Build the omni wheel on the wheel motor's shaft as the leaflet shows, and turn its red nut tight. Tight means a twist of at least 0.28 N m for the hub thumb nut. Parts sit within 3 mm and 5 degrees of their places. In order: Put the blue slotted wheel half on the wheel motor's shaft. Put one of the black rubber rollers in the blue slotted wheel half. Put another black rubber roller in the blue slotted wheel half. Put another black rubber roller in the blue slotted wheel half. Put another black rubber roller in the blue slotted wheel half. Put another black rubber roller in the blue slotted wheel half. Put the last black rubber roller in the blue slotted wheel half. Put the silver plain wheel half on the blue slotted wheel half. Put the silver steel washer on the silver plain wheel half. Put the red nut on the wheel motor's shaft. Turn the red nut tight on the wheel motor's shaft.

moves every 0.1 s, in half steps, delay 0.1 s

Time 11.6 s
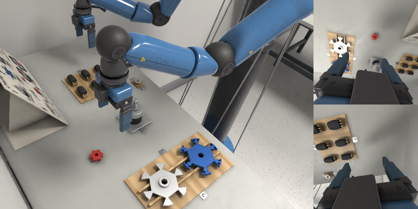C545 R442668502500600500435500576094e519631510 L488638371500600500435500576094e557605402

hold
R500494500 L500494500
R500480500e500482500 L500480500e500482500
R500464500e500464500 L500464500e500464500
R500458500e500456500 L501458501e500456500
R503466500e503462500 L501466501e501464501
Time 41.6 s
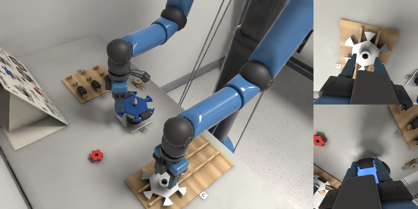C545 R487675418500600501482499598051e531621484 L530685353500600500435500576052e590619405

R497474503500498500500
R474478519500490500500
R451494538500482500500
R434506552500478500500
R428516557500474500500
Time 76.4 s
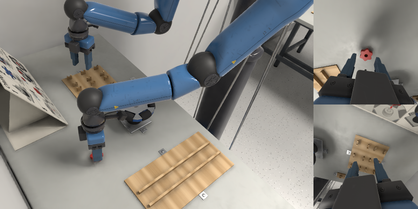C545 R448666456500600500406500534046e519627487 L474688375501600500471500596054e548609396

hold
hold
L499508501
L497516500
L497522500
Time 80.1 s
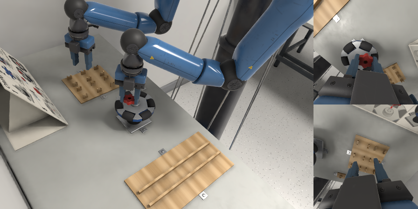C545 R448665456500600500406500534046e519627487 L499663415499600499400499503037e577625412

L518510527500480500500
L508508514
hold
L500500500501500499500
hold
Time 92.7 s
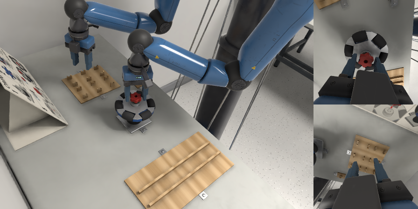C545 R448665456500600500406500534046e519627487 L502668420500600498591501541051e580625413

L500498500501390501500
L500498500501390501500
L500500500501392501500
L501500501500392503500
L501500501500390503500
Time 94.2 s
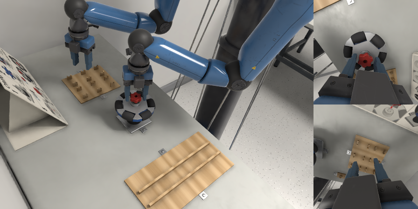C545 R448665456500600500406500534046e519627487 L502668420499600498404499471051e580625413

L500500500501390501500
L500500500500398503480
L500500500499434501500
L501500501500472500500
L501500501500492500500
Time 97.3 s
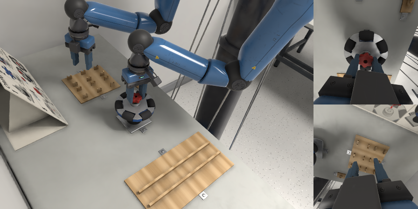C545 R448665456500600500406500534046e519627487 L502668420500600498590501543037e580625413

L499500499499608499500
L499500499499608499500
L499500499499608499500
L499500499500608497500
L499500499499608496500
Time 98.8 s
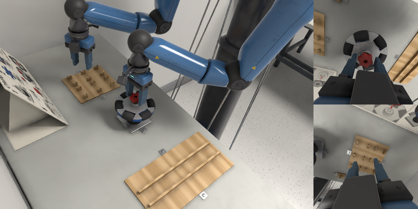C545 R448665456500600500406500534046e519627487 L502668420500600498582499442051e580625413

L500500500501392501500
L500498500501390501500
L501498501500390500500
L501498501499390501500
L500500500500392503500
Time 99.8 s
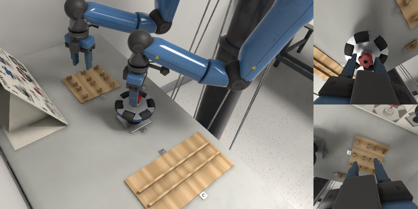C545 R448665456500600500406500534046e519627487 L502668420500600498501502600051e580625413

L500498500501392501500
L501500499500390503500
L501500499500390503500
L501498501501392501500
L501498501501390501500
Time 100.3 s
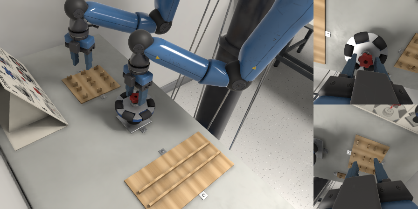C545 R448665456500600500406500534046e519627487 L502668420499600498420501560051e580626413

L500500500501390501500
L500502500500390503500
L500500500500392503500
L500500500501392501500
L500500500501390501500
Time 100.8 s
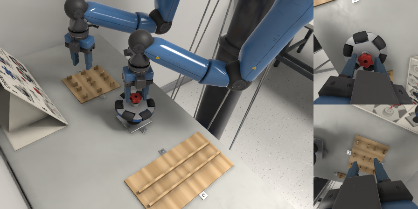C545 R448665456500600500406500534046e519627487 L502668420499600499412499453051e580626413

L500498500500390503500
L500498500499398501479
L500500500500434500500
L500500500500472500500
L500500500500492500500
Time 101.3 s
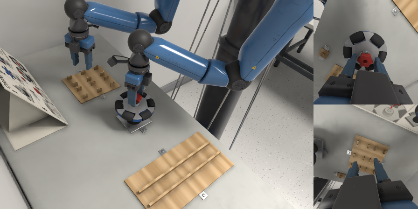C545 R448665456500600500406500534046e519627487 L502668420500600498466498406045e580625413

hold
hold
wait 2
L499500499500546500500
L499500499500592500500
L500500497499606499500
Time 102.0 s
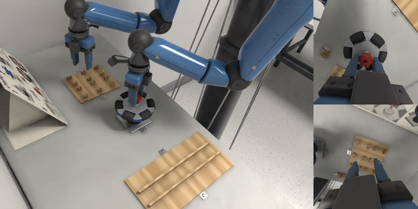C545 R448665456500600500406500534046e519627487 L502668420500600498454498411043e580625413

L500500497500608497500
L500500497500610497500
L500500497500610497500
L500500497500610497500
L500500497499610496500
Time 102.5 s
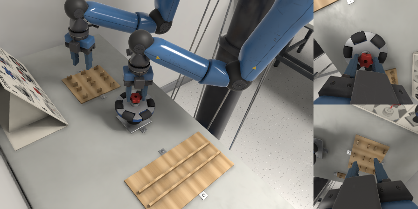C545 R448665456500600500406500534046e519627487 L502668420499600499400499492043e580626413

L500500497497610497500
L501500499497610497500
L501500499497610497500
L501500499499608496500
L501500499499608496500
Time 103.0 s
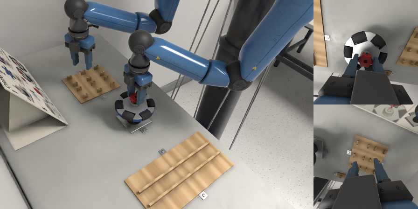C545 R448665456500600500406500534046e519627487 L502668420499600499442500582043e581626413

L501500499497608497500
L501500499496608498500
L502500496496608498500
L502500496497608497500
L502500496497608497500
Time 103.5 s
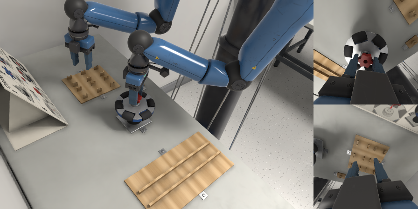C545 R448665456500600500406500534046e519627488 L502668420500600499549501587043e580625413

L502500496499608499500
L502500496499608499500
L502500496499608499500
L503500497499608499500
L502500496499608499500
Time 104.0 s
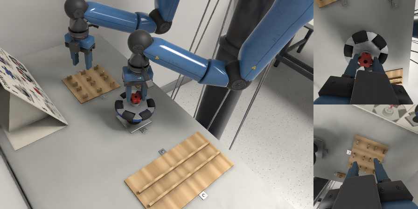C545 R448665456500600500406500534046e519627488 L502669420500600499599500514043e580626413

L502500496497608497500
L502500496497608497500
L500500497497608497500
L502500496497608497500
L502500496497602497514
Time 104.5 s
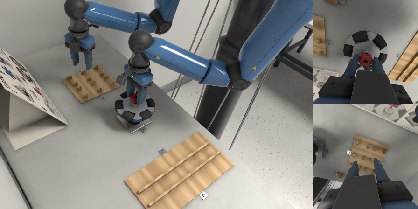C545 R448665456500600500406500534046e519627487 L502669420499600499563500423043e580626413

L502500496497574497508
L502500496497534497500
L500500497497472500500
L501498499499418501500
L501498501500396503500
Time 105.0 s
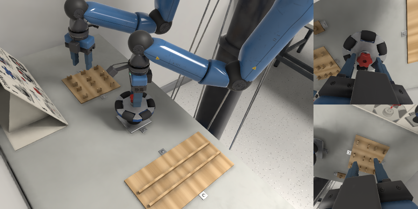C545 R448665456500600500406500534046e519627487 L502669420499600498525498403057e580626413

L501500501500392503500
L500500500501390501500
L500498500501390501500
L500498500500392500500
L500500500499390501500
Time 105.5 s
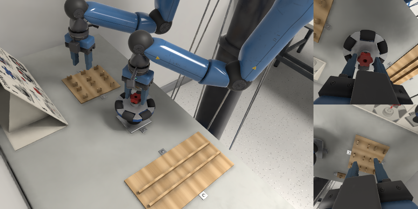C545 R448665456500600500406500534046e519627487 L502668420500600498595500470051e580626413

L500500500500390503500
L501500501500392503500
L500500500501392501500
L499500501501390501500
L499500501500390503500
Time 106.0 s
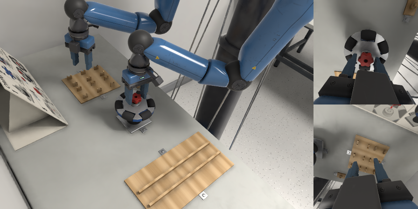C545 R448665456500600500406500534046e519627487 L502669420500600498567501574051e580625413

L500500500500392503500
L501498499501392501500
L501498501501390501500
L501500501500390503500
L500500500500390503500
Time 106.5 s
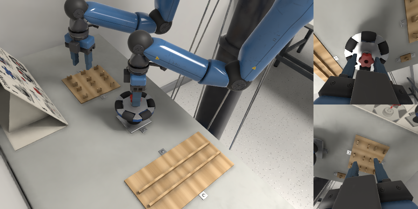C545 R448665456500600500406500534046e519627487 L502668420500600499480501598051e580625413

L500500500501390501500
L500500500501392501500
L500500500501392501500
L500498500500390503500
L500498500499390501500
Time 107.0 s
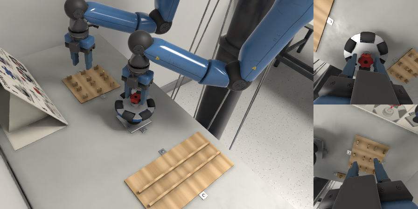C545 R448665456500600500406500534046e519627487 L502669420500600499406500533051e580626413

L500500500501390501500
L500500500501392501500
L501500499500392503500
L500500500500390503500
L501502501500398503480
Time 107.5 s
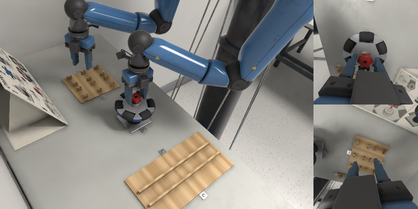C545 R448665456500600500406500534046e519627487 L502669420499600498424499435051e580626413

L501500501500434500500
L503500500500472500500
L500498500500492500500
L500500500500498500500
hold
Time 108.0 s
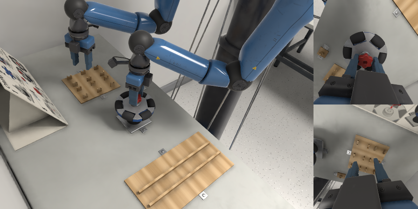C545 R448665456500600500406500534046e519627487 L502669420500600498466498406038e581626413

hold
hold
hold
L499498499500546500500
L497500497500592500500
L499500499499606499500
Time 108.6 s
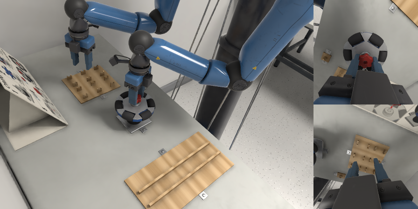C545 R448665456500600500406500534046e519627487 L502669420499600499437498422037e581626413

L499500499499608499500
L500498500500608497500
L500498500500608497500
L500498500499608496500
L501498501497608497500
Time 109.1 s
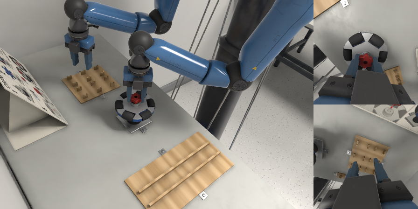C545 R448666456500600500406500534046e519627487 L502669420499600499400499503037e581626413

L501498501499608499504
L501498501500608497500
L503498500499608496500
L504498499499608496500
L506498500499608496500
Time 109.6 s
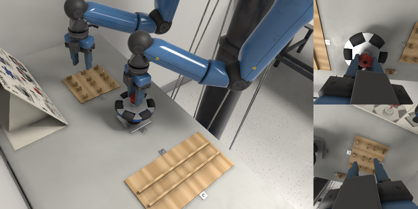C545 R448666456500600500406500534046e519627487 L501669420499600499450500587037e580626413

L507498499499608496500
L506498497497608497500
L506498497497608497500
L506500497497608497500
L506500494497608497500
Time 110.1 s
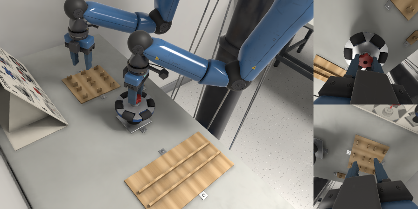C545 R448666456500600500406500534046e519627488 L501669421499600499557501582037e580626413

L506500494497608497500
L504500493497608497500
L503498494497608497500
L502498493497608497500
L502498493497608497500
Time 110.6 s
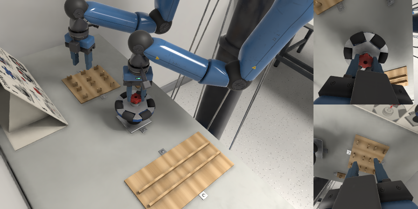C545 R448665457500600500406500534046e519627488 L502669421500600499600500493037e580626413

L502500493496608498500
L499500493496608498500
L499500493497608497500
L499498493499608499500
L499498493499602499514
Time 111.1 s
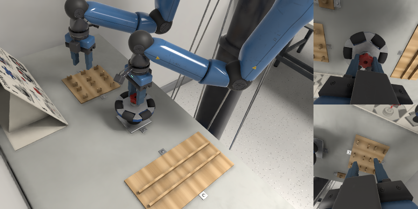C545 R448665456500600500406500534046e519627487 L502669421500600499555499416037e580626413

L497498494499574499500
L497498494497534500500
L497500494499472501500
L497500494499420501500
L499500499499398501500
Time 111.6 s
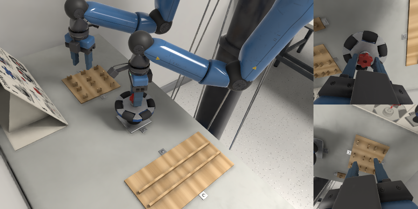C545 R448665456500600500406500534046e519627487 L502669420500600498541499409051e580626413

L501498501499394501500
L503498503500392503500
L501500501500394503500
L501500501500394503500
L500498500501394501500
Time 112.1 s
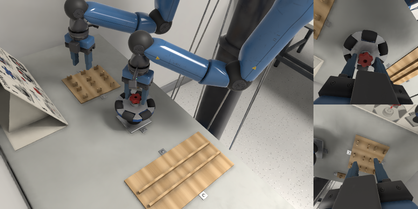C545 R448665456500600500406500534046e519627487 L502669420499600498599500486051e580626413

L500498500501394501500
L500500500500394500500
L499500501499394501500
L499500501500394503500
L500500500500392503500
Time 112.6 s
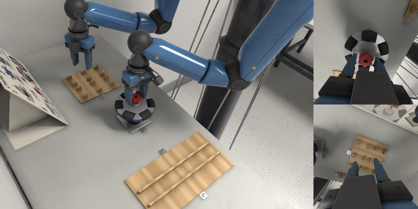C545 R448665456500600500406500534046e519627487 L502669420500600498572502570051e580625413

L500500500501392501500
L500498500501394501500
L500498500500394503500
L500500500500394503500
L500500500501394501500
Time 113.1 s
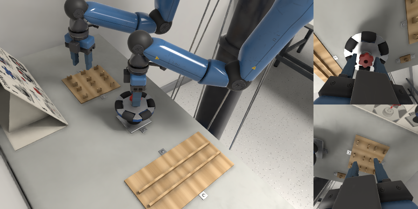C545 R448665456500600500406500534046e519627487 L502669420500600498469502595051e580625413

L501500499501394501500
L500500500500394503500
L500500500500394503500
L500498500501392501500
L501498499501392501500
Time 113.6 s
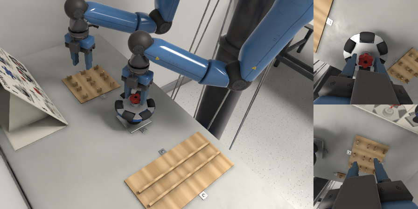C545 R448665456500600500406500534046e519627487 L502669420499600499406500534051e580626413

L501500499499394501500
L501500499499394501500
L500500500500400503475
L500500500501434501500
L500500500500472500500
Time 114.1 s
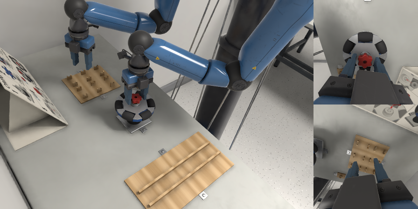C545 R448665456500600500406500534046e519627487 L502669420500600498420499441045e580626413

L500498500500492500500
hold
hold
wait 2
L499498499500544500500
L499500499500588500500
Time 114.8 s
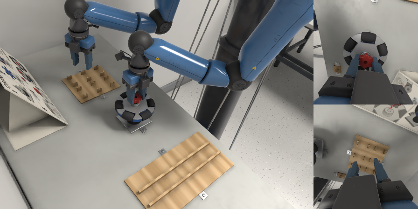C545 R448665456500600500406500534046e519627487 L502669420500600498419499441037e580626413

L499500499500602500500
L500500500500604497500
L500500500500604497500
L501500501500604497500
L503500500499604496500
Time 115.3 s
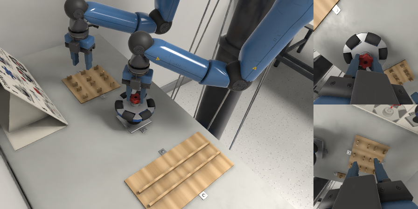C545 R448665456500600500406500534046e519627487 L502669420499600499406499533037e581626413

L503500500499604496500
L503500500499604496500
L506500500497602497500
L504500499496604496500
L506500497496604496500
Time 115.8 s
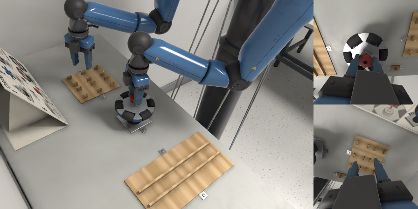C545 R448666456500600500406500534046e519627487 L501669420499600500465500594037e580626413

L506500497497604497500
L506500497497604497500
L507500496496604496500
L506500494494604497500
L506500494496602498500
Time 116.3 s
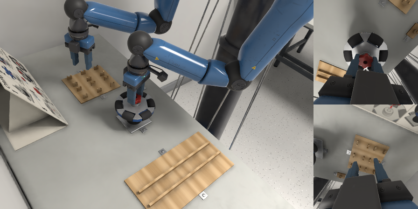C545 R448666456500600500406500534046e519627488 L501669421499600500560501580037e580626413

L504500493497600497500
L504500493497590497500
L503500492496578498500
L503500492496564498500
L502500493496552498500
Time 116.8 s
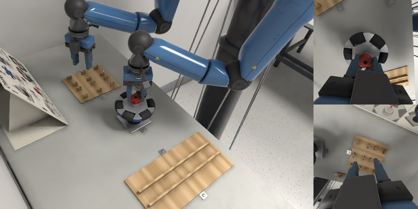C545 R448665457500600500406500534046e519627488 L502669421499600499600501500037e580626413

L502500493496540498500
L500500492497530497500
L500500492499524499500
L500500492497518500500
L500500492497512500500
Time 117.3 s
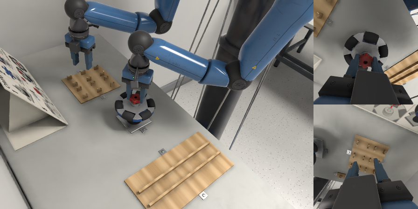C545 R448665457500600500406500534046e519627487 L502669421500600499595500470037e580626413

hold
hold
L500500497500500500500
hold
hold
hold
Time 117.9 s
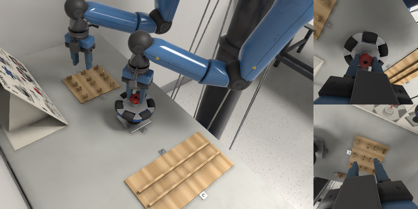C545 R448665456500600500406500534046e519627487 L502669421500600499595500468037e580626413

L500500500
hold
hold
hold
L500500500500500500519
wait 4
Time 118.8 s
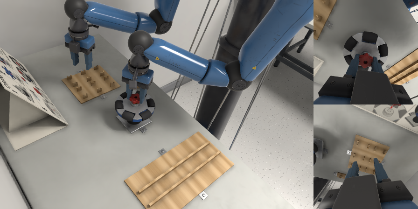C545 R448665456500600500406500534046e519627487 L502669421500600499595500468037e580626413

hold
hold
L500490497497502500500
L500476492
L504472475500494500500
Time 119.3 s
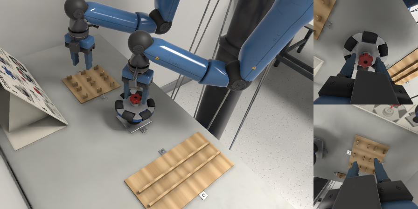C545 R448665456500600500406500534046e519627487 L502668420500600498594499467056e580625413

L510478447500482500500
L516488424500472500500
L519494413503468500500
L520496407501466501500
L518496406500466500500
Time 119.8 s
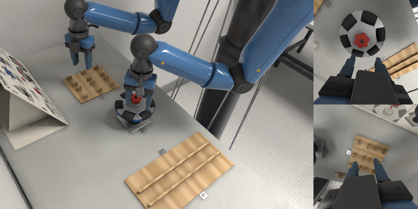C545 R448665456500600500406500534046e519627487 L506664403500600500599500488056e583626409

L518496409499468499500
L518496414499470499500
L515498431500474500500
L510500455500482500500
L505500476500490500500
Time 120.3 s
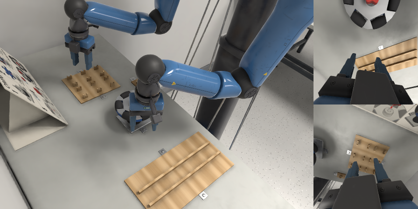C545 R448665456500600500406500534046e519627487 L510663382500600500599500514056e583626405

hold
hold
L500498500
hold
hold
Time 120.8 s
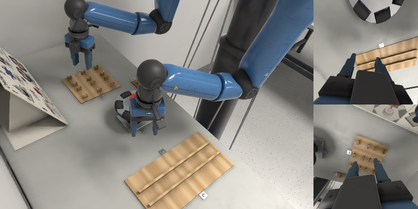C545 R448665456500600500406500534046e519627487 L511663379500600500598500519056e583626404

hold
L500498500
hold
hold
hold
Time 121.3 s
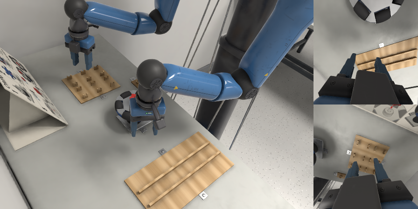C545 R448665456500600500406500534046e519627487 L511663378500600500598500519056e583626404

hold
hold
hold
hold
hold
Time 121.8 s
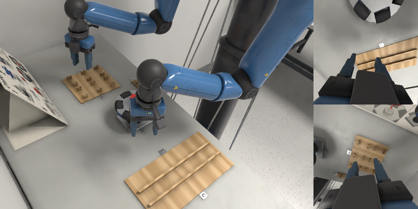C545 R448665456500600500406500534046e519627487 L511663378500600500598500519056e583626404

done
